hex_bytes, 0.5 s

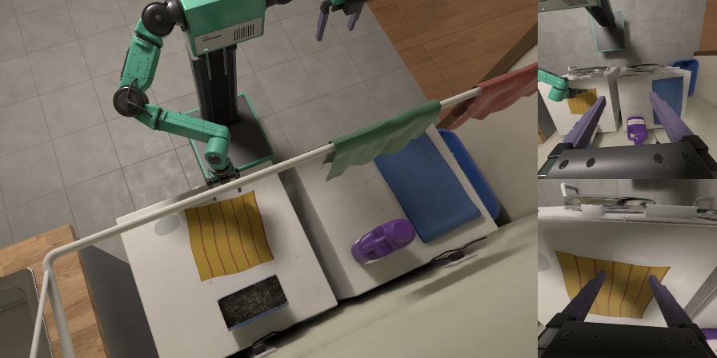R -72 1334 427, 10 96 -26, 94 0 35, 80. L 216 822 705, 0 100 0, 92 0 40, 80. Camera 2245, 5 94 34, 100 -6 0

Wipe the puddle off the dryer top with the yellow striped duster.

4B04DFA3780C7DE8280007FF7FD7FF800800800000
